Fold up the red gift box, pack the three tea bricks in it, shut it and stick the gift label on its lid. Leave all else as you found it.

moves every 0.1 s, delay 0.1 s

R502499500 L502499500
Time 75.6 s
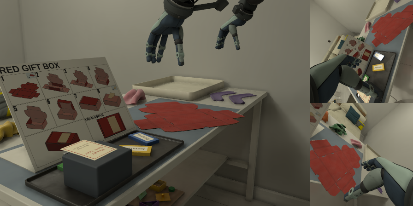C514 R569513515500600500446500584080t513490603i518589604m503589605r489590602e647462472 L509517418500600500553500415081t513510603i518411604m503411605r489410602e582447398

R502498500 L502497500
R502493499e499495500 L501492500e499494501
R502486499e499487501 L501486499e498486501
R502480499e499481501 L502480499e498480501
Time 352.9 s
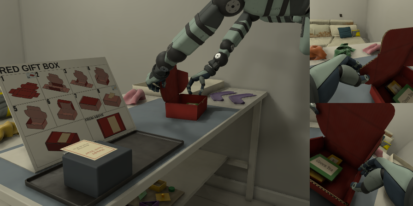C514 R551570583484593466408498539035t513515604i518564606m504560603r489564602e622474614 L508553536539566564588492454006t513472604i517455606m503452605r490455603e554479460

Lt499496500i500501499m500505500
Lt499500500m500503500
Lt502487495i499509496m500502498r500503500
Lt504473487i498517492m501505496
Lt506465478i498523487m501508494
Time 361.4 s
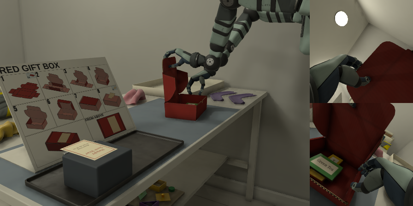C514 R550570583483593466408498539035t513515604i517564606m503561603r489564602e622474614 L518532564425553539547585475024t513477605i518436605m504446605r489444602e567470502

L505504497t500495500m499500500
Lt500495500
L503504498499500499500t501490497i500506499m500505498r501502500
L507506497498500497500t503477490i499515497m501511496r501504499
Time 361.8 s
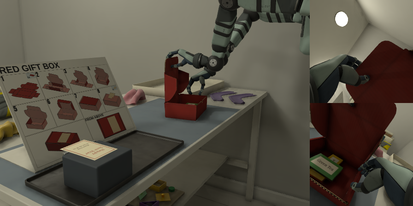C514 R550570583483593466408498539035t513515604i517564606m503561603r489564602e622474614 L520533563425553539547585475020t513473605i518436605m503445606r489441602e565471500

L509510495498500496500t505467480i499523493m501516493r501506498
L509515495t504473484r500505499
Ri500500499 L506520496499500498500t503479487i500519494m501514494
L501522498499500497500t502483490i500514496m501516493r500503500
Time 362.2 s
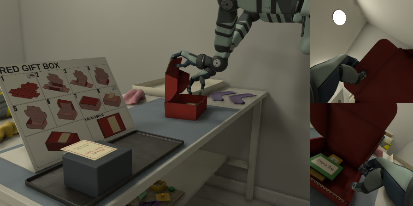C514 R551570583483593466408498539035t513515604i517564606m503562603r489564602e622474614 L524536561427556538550583474000t514458599i517446603m503450604r490447601e564472498

L499520500t501486492i500515495m501518491r500504499
Rm498520505 L499517500t502487492i500515495m500514494
Rm498519505 Lt502490494i500514496m502514494
Ri500500501m498518505 L496515500498500497500t502492495i500513496m503513494r501504499
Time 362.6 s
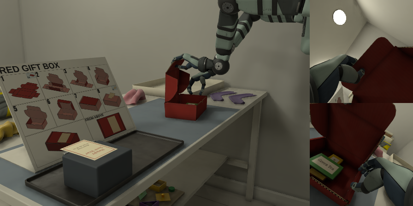C514 R551570583483593466408498539036t513515604i517564605m503564604r489564602e622474613 L526538561427556538550583474000t514452596i517444604m501447606r489445602e564475499

Lt501493496i500513496
Rm498518505 L497514501t501494497i500512496m501513494
Rm498518505
L498514501t501496498i499510497m501511496r500503499
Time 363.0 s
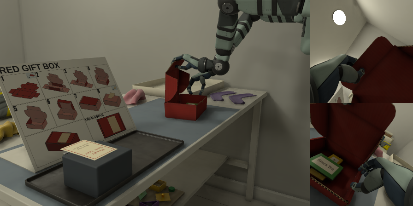C514 R551570583483593466408498539036t513515604i517564606m503563604r489564602e622474614 L526538561427556538550583474000t514452596i518443604m503445606r490444602e564475499

Rm498518505 L501518505499501498500t500499499i500504499m501504499r500501500
Rm498517505 L504522509t500501500i500500501m501500500r500499500
L503522508499501498500i501500500m500500499
L500520504i500501500m500501499
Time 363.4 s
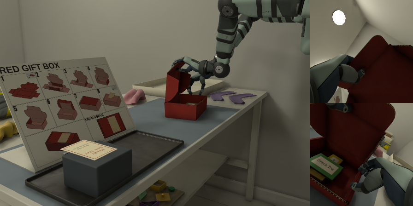C514 R551570583483593466408498539035t513515604i517563606m503562604r489564602e622474614 L527542562427557539550582473000t514453596i518440605m503442607r489442603e565477500

L500519501t500501500
L503520499t500504501i500499500m500499500r500499500
L504521498t499511504i500497500m500495500r500496499
Ri501501499 L503522498t499522507i500494500m500494499r500493499
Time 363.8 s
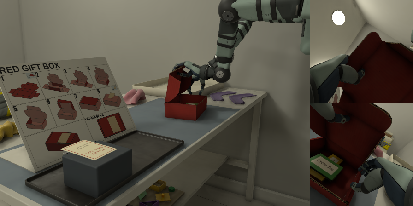C514 R551570583483593466408498539035t513515604i517563606m503562604r489564602e622474614 L528547563427556539549583473006t514455596i518434605m503439607r489438603e566481502

L500519499t499526507i500493500m500493498r501492498
Lt499526505i500492500m501492497r501492499
L497512501t499522502i500492500m501492497r501492499
Lt500518501i499492500m501491498r501491499
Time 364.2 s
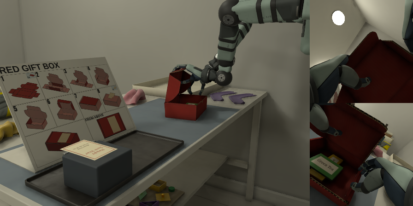C514 R551570583483593466408498539036t513515604i518564605m503562604r489564602e622474614 L530550562427556538549583473049t513483604i518418604m503425605r489422601e566484502

L498507501500501499500t500515500i499493499m501490498r501492499
Ri499500501m498519505 Lt500510500i500496499m501492499r501493500
Li500501500r500497501
L496505501i500503501m500502502r499503501
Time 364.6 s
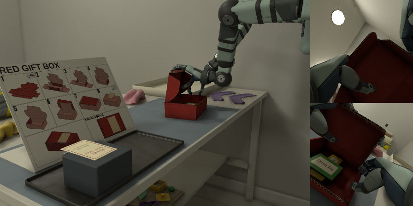C514 R550570583483593466408498539035t513515604i518564605m503561604r489564602e622474614 L529551562427557539550582473078t512501605i517406602m504414603r490412601e567484503

Ri500499500m498520505 L489506504500500500500t500501500i500504502m499505502r499506501
L481507507501500501500i500506502r499506501
L477510509501500502500i501507503
L476512510501500503500i501508503m500502501
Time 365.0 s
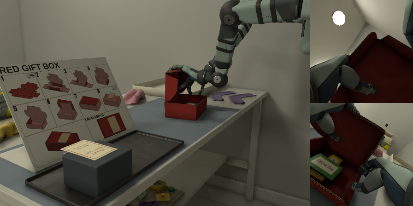C514 R551570583483593466408498539035t513515604i517564605m503562604r489564602e622474614 L525551564426554540548584474077t512502605i517407603m503417605r489416602e568484505

L476514510502500503500i501508503r500504501
Rm498521504 L479515509502501502500i500511504
L488513505i500511504m500503500r501505501
L496510502i500513504r501506501
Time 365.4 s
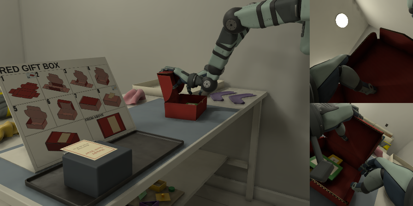C514 R551570583483593466408498539035t513515604i517564605m503562604r489564602e622474614 L516553568423549542543587477079t512503605i518406602m503418605r489416602e573490510

Lt501486501m500504500r501503501
L498510501499500499500t501470499i500520505m500508500r500505501
Lt502460496i499525505m500511499r500506501
L498507500t502469498i500520505m500508500r500505501
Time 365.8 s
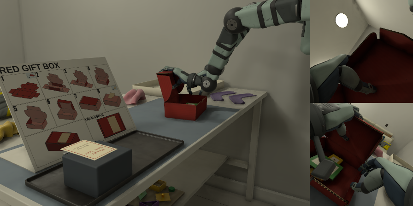C514 R551570583483593466408498539036t513515604i517564605m503563604r489564602e622474614 L516553568423549541543587476072t512498605i517409603m503419605r489416602e573490510

L498499500t501482499i500515504m500505500r500503501
Rm498518504 L500488499t501494500i500510503m500502500
Rm498518505 L506476497t500504501i500505502m500498500
Rm498518505 L513465495499499497500t500510501i500499500r500499499
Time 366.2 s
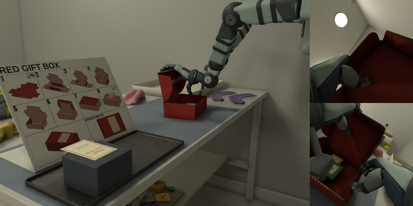C514 R550570583483593466408498539035t513515604i517564605m504562603r489564602e622474614 L517548567424551541544586475048t513482605i517420607m503424605r489419603e571486509

L517457496493498486500t500512500i500497499m500496500r500498499e485450476
R504512498 L516453499487498476500t500506499i500504500m500503500r500505499e489440471
R504507498m498521505 L509459501484498470500t500507499i500503499m500503500r500505500
R504501499499500497500 L501470503483499467500t500508499i501498498m500499500r500501500
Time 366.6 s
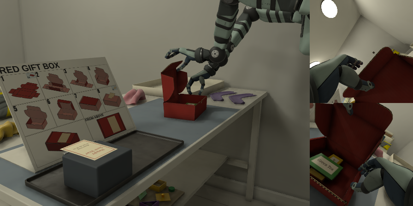C514 R550570583484593466408498539035t513515604i517564605m504562604r489564602e622474614 L524531566438572531564569467059t513493605i517422607m503422605r489421602e566466500

R503497501499502498500m498519504 L495479505482500466500t500511499i501494498m500493500r500494500
R502495502499504498500 L492484506483500466500i500495499
R502495503499506499500m499507501 L491489506484500468500
R504497503499507500500m501492499 L491494505486501471500t500499500i500501500m500501500r500501500
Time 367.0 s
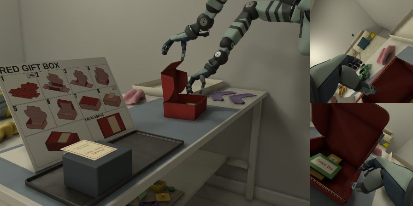C514 R551568584485593466410501543045t513515604i517564605m502581609r489564602e623472614 L523524568481598509587521456075t513504604i518417605m503417605r489417602e568451493

R505502502500505500500m502486498 L492499504488501476500t500497501m500501500r500503500
R502506501m502486497 L492502503490500481500t500486501i500507501m500504500
R501510500m501491497 L496501503495500489500t500498500i500502500m500502500
R500511499 L500499501499500496500t500493501i500504501m500502500
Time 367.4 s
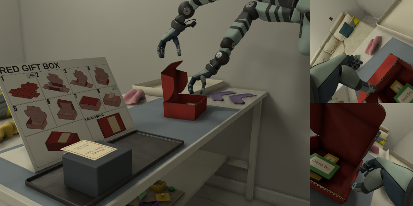C514 R552569585483593467412501548038t513515604i517564605m503567606r489564602e623472614 L520524570513599492588484455065t513497605i518421606m503419605r489419602e573457505

R501509498500500500500 Lt500506499i500498499
R502511498m500499500 Lt500504499
R502512498t499502501 L499502498
hold
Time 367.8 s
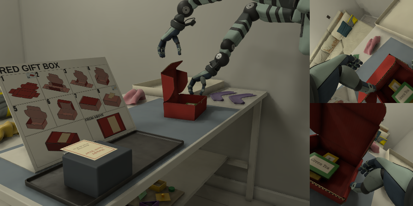C514 R552570585482592466412501548037t514514604i517564605m504564605r489564602e623474614 L520523570515599492588483455068t513500605i518420605m503420605r489419602e574459508

Rt498502501
hold
Rt497503500
Rt496503500
Rt496504500 L500500498
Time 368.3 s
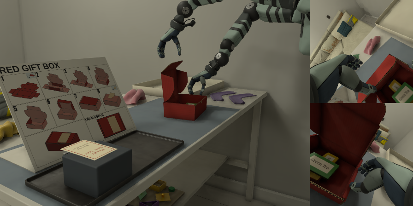C514 R552570586483592466412502548037t514513604i517564605m504564605r489564602e623474614 L520523570515599492588483455069t512501604i518420605m503420605r489419602e574460508

L500499497
Rt496504500
Rt495504500
hold
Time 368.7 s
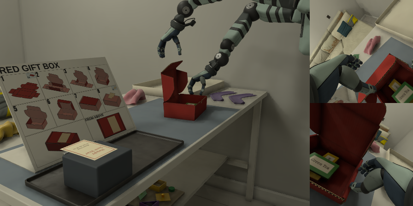C514 R552570585483592466412502548037t514514604i517564605m504564605r489564602e623474614 L520523570515599492588483455069t512501604i518420605m503420605r489419602e574459508

Rt495505500
L498505499499501498500t500497500i500504500m500503500r500503500
L496516501498501496500t500495500i500506500m500505500r500505500e507519515
L493525503497502494500r500505500e511534522
L492527504497502493500t500491501i500505501r500506500e511546521
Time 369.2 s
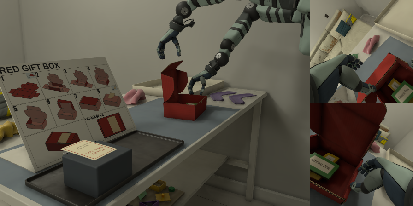C514 R552570585483592466412502548037t513514604i517564605m504564605r489564602e623474614 L519526570518598490587480455064t513499604i518423605m503423605r489422602e575463511

Rt495505500 L499526502496503492500t500498500i500503500r500501500e506538511
L507527497495503492500t500496500i500505500m500504500r500503500e501523502
Rt495506500 L511524491497502495500t500495500i500504500m500508500r500505500e495497496
L516519489500502499500t500496500i500505500m500510500e490472487
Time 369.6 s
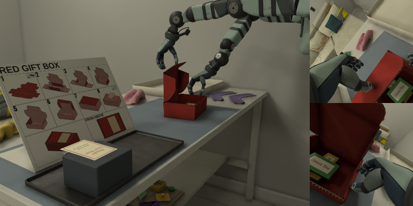C514 R552570585483592465412502548037t513514605i517564605m504564605r489564602e623473614 L519537571528595483582468453055t513494605i518428605m503426605r489426602e578477516

L519512489503502504500i500505500m500505500r500505500
L520510489505502509500t499496500i500505500m500505500r500505500
L519509490507501512500t499496500i500502500m500501500e481474467
L520512490507500512500t499496500i500501500m500501500r500502500e485485473
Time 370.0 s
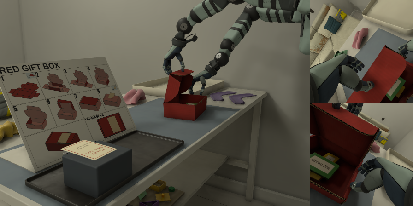C514 R552570585483592465412502548036t513515605i517564605m504564605r489564602e622473614 L527543567523596486582473450045t514492605i518434605m503434605r489433602e572463507

Rt495506500 L520515490506499511500t499499500i500501500m500501500
L521520489506498510500t499496500i500498500m500498500r500499500
Rt495506499 L520523489507498511500t499498500i500496500m500496500r500496500
L518525490507499511500i500495500m500495500
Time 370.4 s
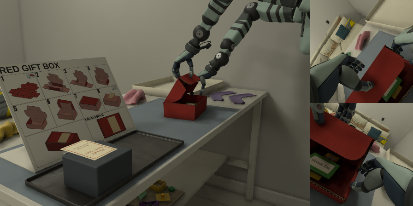C514 R552570585483592465412502548036t513515605i517564605m504564605r489564602e623474614 L536548563507600495586491449044t513492605i518435605m503435605r489435602e568458498

L514525491506499510500i500497500r500497500
Rt495505499 L507517494504499506500
L501508497t500496500
L497503499
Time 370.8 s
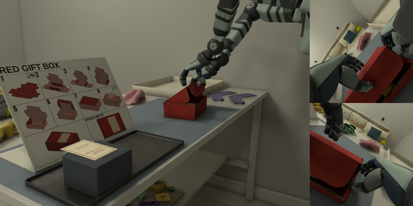C514 R552570585483592465412502548036t513515604i517564605m504564605r489564602e622474614 L543556560494600503587507450050t513493605i518431605m503431605r489431602e567461498

Lt500495500
L497503499500500501500t500496500i500498500m500499500r500498500
L499508498501499504500
L501513497503499506500t500497500i500498500m500498500r500497500
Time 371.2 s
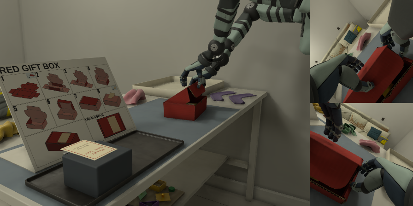C514 R552570585483592465412502548036t513515604i517564605m504564605r489564602e622474614 L543557560493600504586508450051t513493604i518430605m503430605r489430602e567461498

L501516496505499508500m500498500
L501517496505499510500t499497500i500498500m500498500r500498500
L501516497505499511500t499496500
L500515498505500510500
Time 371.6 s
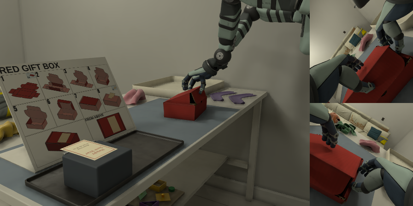C514 R552570585483592466412502548036t513515604i517564605m504564605r489564602e622474614 L545562559481598510585521452055t513496604i518428605m503428605r489427602e567466501

Rt494505500 L499512498504500506500
Lt500492501
hold
Lt500491501
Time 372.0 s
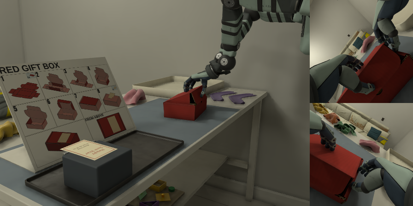C514 R552570585483592466412502548035t512516605i517564605m504564605r489564602e622474614 L546565559476596514584528453057t512497604i518427605m503427605r489427602e568470503

L494504500500500502500t500492501i500499500m500499500r500499500
L493501500501500504500
Rt495504500 L492497500503500506500t500495501i500501500m501500500r500501500
L491498501503499506500t500490500i500504500m500503500r500505500
L490500502t500491500i500505500r500506500
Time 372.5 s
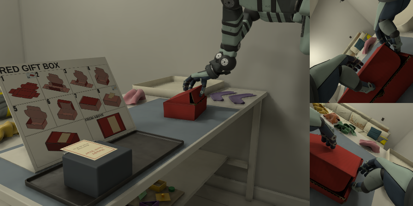C514 R552570585483592465412502548036t512515605i517564605m504564605r489564602e622474614 L545563559471594516582533453057t513497605i518427605m503427605r489427602e568470504

L491501502501500502500
Rt495505499 L492502502501501502500t500493500
L494502501501500502500t500498500i500498500m500499500r500496500
hold
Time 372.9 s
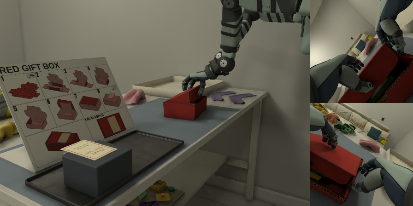C514 R552570585483592465412502548036t512515605i517564605m504564605r489564602e622474614 L543564560469593518581536454052t512494605i518431605m503430605r489432602e568470504

hold
Lt500496500i500499500
hold
L496502500500500500500t500498500i500502500m500502500r500502500
L498504499498500496500t500494500i500503500r500505500
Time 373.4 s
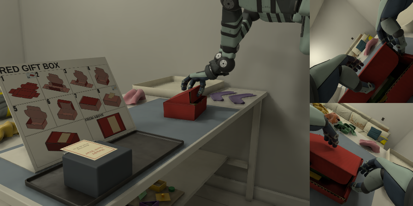C514 R552570585483592465412502548036t512515604i517564605m504564605r489564602e622474614 L543564560469593518581536454055t512496604i518429605m503429605r489428602e568471504

L499507498495500492500t501483499i500509499m500505499r500506500
L501508498494500490500t502470496i500514498m500507498
L502507497494500490500t502466493i499517497m500508498
L506506496493499489500t501478496i500512499m500506499r500499500
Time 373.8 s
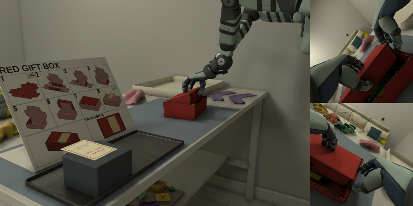C514 R552570585483592465412502548036t512515604i517564605m504564605r489564602e622474614 L544565559479597512584524452043t513487604i518432605m503431605r489434602e568469503

L510504493492499488500t500496499i500505500m500503500r500498500
L512506492493499488500t500513501i500497501m501497501r500494500
L511508492493499489500t499518500i500493500m501494500r500491500
L508508494494499490500t499518499i500491499m501493500r500491500
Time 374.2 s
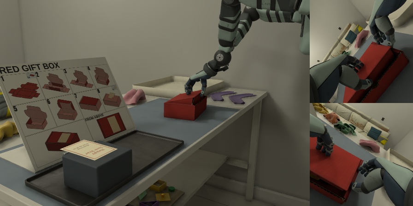C514 R552570585483592465412502548036t512514604i517564605m504564605r489564602e622474614 L549566557493600504587508452047t513488605i518429606m503427605r489430602e567467502

Rt495506500 L505507496495499491500t500510500i500492499m500494500
L503509498496500493500t500503500i500496500
L502510499497500495500t500499500i500501500
L501510499t500498500
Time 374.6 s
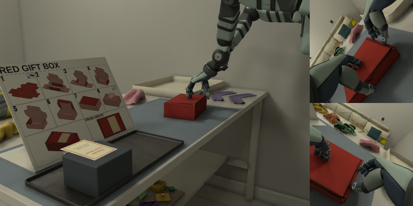C514 R552570585483592465412502548036t512515605i517564605m504564605r489564602e622474614 L551569556503600497588496452069t513500604i518420605m503418605r489423602e567467501

L500509499i500502500m500503500
L500508499m500504501
Rt495505499
Lm500505501
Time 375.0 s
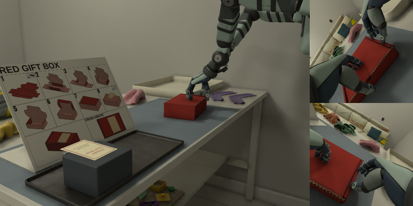C514 R552570585483592466412502548035t513515605i517564605m504564605r489564602e622474614 L551570556503600498588496452066t513499604i518423605m503419604r489423602e567469502

Lm500505502
Lm500506502
hold
R501511499 L501506498m501506502
R501505499 L502503498m501506502
R501498500 L502498498m501507501e498498496
R501489500 L502490499m501507501e498493494
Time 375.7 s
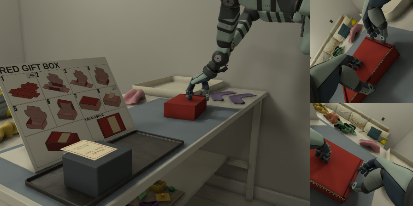C514 R552570585484592466412502548035t512516604i517564605m504564605r489564602e622473614 L551570556503600497588496452065t513499604i518423605m503420605r489423602e567468502

R501480499501499502500t499500500i500501500m500501500r500501500 L502479497
R502476500504490502500t503495501i500502500m500502500r500502500 L500465484m500499500
R503479503506479502500t504494501 L499459468500500499500t500497500i500503500m499502499r500502500
R501484505508473502500e510491506 L497466456497503496500t500494500i500506500m499506499r500505500
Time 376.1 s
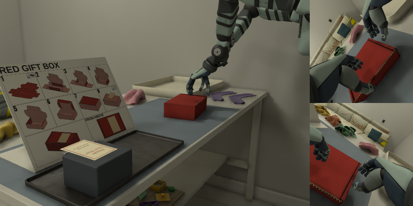C514 R552564586484593467410500543034t509518604i518564605m504564605r489565602e625468615 L551562554505600496588494452062t513499604i518422605m504427606r489423602e566461498

R499489506508471502500t502498500 L496478449493505493500t500491500i500509500m500505499r500508500
R499492507508470502500 L496488446490508489500t500494500i500506500m500505500r500505500
R500492507509469502500 L497494444488510487500t500495500i500505500m500504500r500505500e492490451
R501491507509469503500 L498496442488510486500t500499500i500501500m499500500r500505500
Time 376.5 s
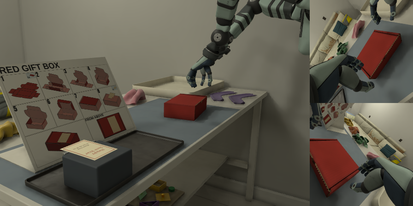C514 R552559589494596474400494502039t512514605i518565605m504566605r489566602e628464617 L550551533514598487583482447048t513492604i518431605m504432605r489429602e563449479

R502491506508470503500 L498497441487510486500t500490500i500506500m500502500
R502491506508470502500 L498497441487510486500t500499500i500501500m500501500r500501500
R502492506509470502500 L498496442487510486500t500498500i500501500r500501500
R502492507509470502500 L498496442487511486500
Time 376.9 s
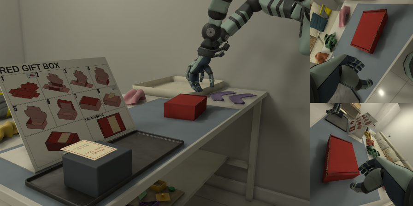C514 R553555592500599485410493457039t512514605i518565605m504566605r489566602e627462615 L550550508530589467568456442039t513486604i518435605m503434605r489434602e562446461

R502492507508471502500 L498498443487511486500
R502493506507476502500 L499499445488510487500i500501500
R502495504505482501500 L499498450489509488500
R502497501503490501500 L499498462491507491500e498503499
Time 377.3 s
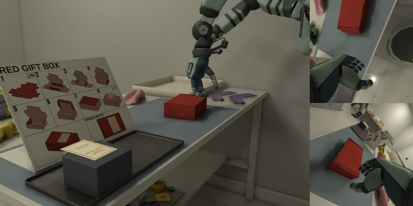C514 R553552596500600497435498424039t512514605i518565605m504566605r489566602e623460611 L549548483540574446547433443040t513487604i518434605m503435605r489434602e564444454

R502499500501497500500 L500498475493505494500
L501499487
hold
R501500500 L501500500500500500500
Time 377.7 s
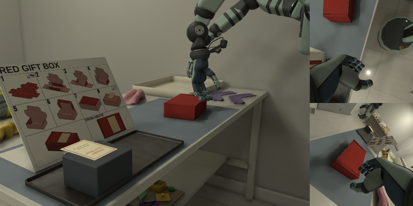C514 R553551596500600500442500418039t512514605i518565605m504566605r489566602e621460610 L548547470542564436536424446040t513487604i518435605m503435605r489434602e563444453

hold
hold
Lt500503501i500496501m500504498r500501500
Lt500510501i498488501m501517489r501512495
Lt500518500i496481500m501524476r501528480
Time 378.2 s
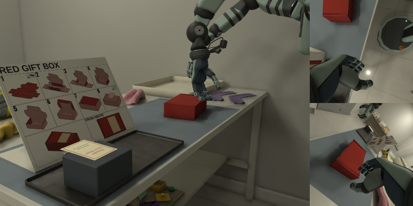C514 R553552596500600500442500419039t512514605i518565605m504566605r489566602e621460610 L548547470543564436536423446041t513488605i518432606m503437604r489435602e563445453

Lt500520498i496481498m501523465r502529464
Lm501512470r501518462
Lr501505474
Li499498499m501501493
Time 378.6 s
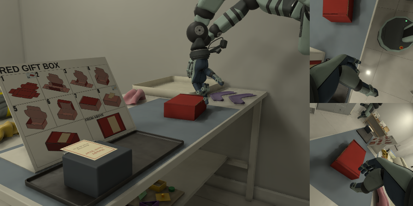C514 R553552596500600500442500419039t512514605i518565605m504566605r489566602e621460610 L548547470542564436536423446058t512509604i514412604m505463567r491466563e563445453

Lr500500496
hold
Lr500500499
B500501499
B502508492
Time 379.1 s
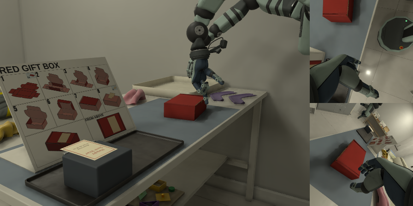C514 R553552596500600500442500419039t512514605i518565605m504566605r489566602e621460610 L548547471542564436536423446059t512510603i513413605m506464563r491466556e563445453

B506521479
B511534465
B515545455
B517552448
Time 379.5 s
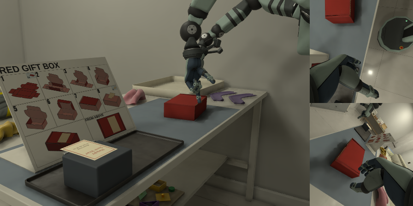C514 R554552597500600500436499423039t512514605i518565605m504566605r489566602e622460606 L540547472537564433532423444059t512510603i513413604m506464563r492466556e555445453

B518556444
B518555444
L503498501 B517551448
B514543456
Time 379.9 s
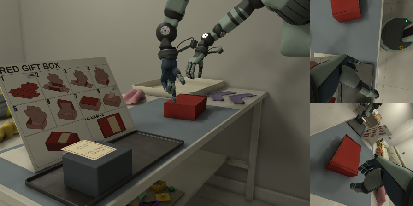C514 R553552595500600500424500435039t512514605i518565605m504566605r489566602e622460594 L518547474526564428522424439059t512510603i513413604m506464563r492466556e532445454

B510532467
B506519480
hold
hold
